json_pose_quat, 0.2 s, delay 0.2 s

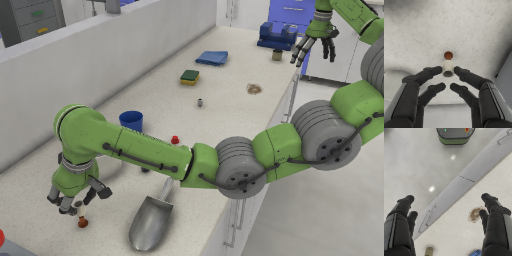R 666 -104 175, 0 0 -100, 0 100 0, 126, tips 18 -74 147, 18 74 147, -18 74 147, -18 -74 147. L 317 787 73, 27 21 -94, -61 79 0, 19, tips 18 17 147, 18 -18 147, -18 -12 145, -18 12 145. Camera -265 704 630, 78 -28 -56, -33 -94 1
{"right": {"position": [0.666, -0.104, 0.175], "rotation": [0.001, 0.000, -1.000, 0.001], "gripper": 0.126, "thumb": [0.018, -0.074, 0.147], "index": [0.018, 0.074, 0.147], "middle": [-0.018, 0.074, 0.147], "ring": [-0.018, -0.074, 0.147]}, "left": {"position": [0.317, 0.787, 0.073], "rotation": [0.167, -0.319, 0.931, 0.058], "gripper": 0.019, "thumb": [0.018, 0.017, 0.147], "index": [0.018, -0.018, 0.147], "middle": [-0.018, -0.012, 0.145], "ring": [-0.018, 0.012, 0.145]}}

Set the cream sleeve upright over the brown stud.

{"right": {"rotation": [0.000, 0.000, -1.000, 0.000]}, "left": {"position": [0.317, 0.788, 0.056], "gripper": 0.004, "thumb": [0.018, 0.011, 0.145], "index": [0.018, -0.012, 0.145]}}
